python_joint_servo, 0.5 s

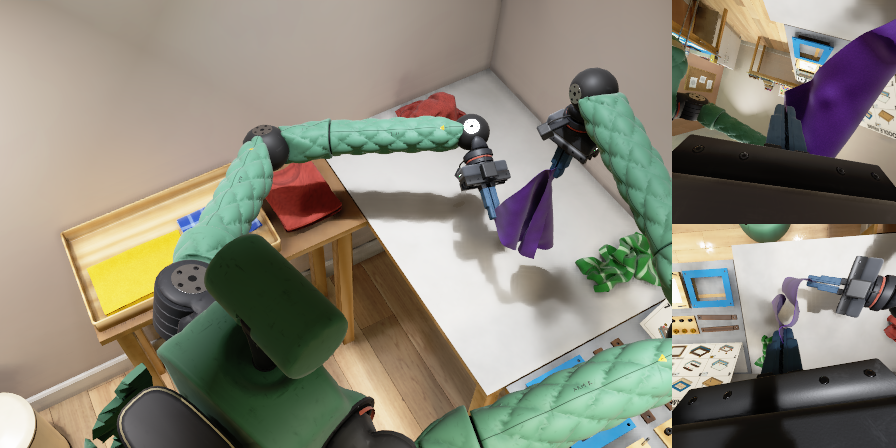R joints 107 33 -91 89 113 -101 -111, 804 -106 444, -17 3 -99, 18 98 0, 2. L joints 70 33 -72 89 -39 77 -73, 753 -16 262, -55 -76 -35, 83 -55 -9, 2. Torso joints 700. Base. Camera -187 -426 1620, 41 40 -82, 67 -74 -4
right.servo_j([1.859, 0.578, -1.596, 1.561, 1.965, -1.764, -1.939])
right.gripper.move(0.002)
left.servo_j([1.230, 0.584, -1.263, 1.546, -0.688, 1.344, -1.278])
left.gripper.move(0.002)
torso.move(0.700)
base.move(0.000, 0.000, 0.000)

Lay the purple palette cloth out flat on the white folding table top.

right.servo_j([1.857, 0.580, -1.610, 1.554, 1.964, -1.729, -1.766])
right.gripper.move(0.004)
left.servo_j([1.279, 0.601, -1.280, 1.539, -0.748, 1.340, -1.243])
left.gripper.move(0.000)
torso.move(0.699)
